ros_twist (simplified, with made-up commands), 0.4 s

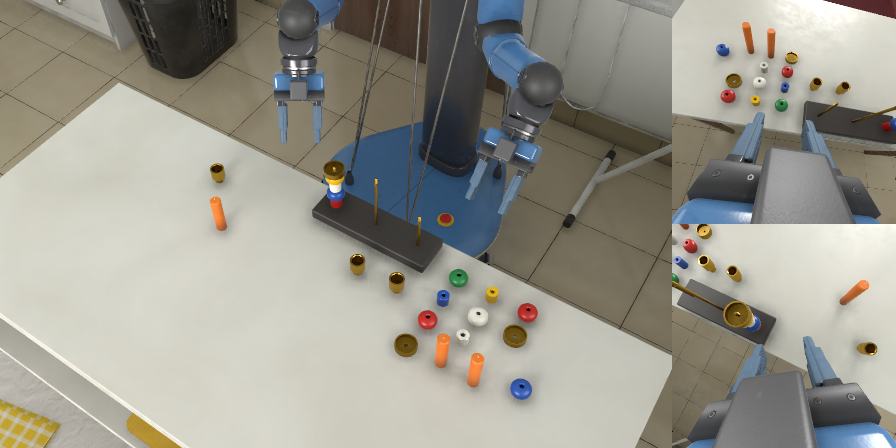R 552 87 151, 41 33 -85, 67 -74 4, 54. L 453 459 149, 70 9 -71, 13 -99 0, 54. Camera 1276 888 1217, -44 -44 -78, -67 74 -4

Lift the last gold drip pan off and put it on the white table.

right_twist: {linear: {x: -0.070, y: 0.127, z: 0.024}, angular: {x: 0.27, y: -0.29, z: -0.50}}
right_gripper: {position: 0.060}
left_twist: {linear: {x: 0.000, y: 0.000, z: 0.000}, angular: {x: 0.00, y: 0.00, z: 0.00}}
left_gripper: {position: 0.054}
